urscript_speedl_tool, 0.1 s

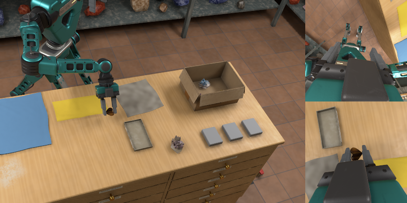R -19 1255 1028, 19 83 -53, -94 0 -35, 37. L -121 1002 1470, 0 100 0, -42 0 -91, 94. Camera 1319, 10 74 66, 99 -14 0

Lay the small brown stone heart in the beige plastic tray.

speedl(in_tool([0.125, -0.160, 0.092, 0.00, 0.00, 0.00]), a=5) # right
rq_move(182) # right
speedl(in_tool([0.000, 0.000, 0.000, 0.00, 0.00, 0.00]), a=5) # left
rq_move(0) # left
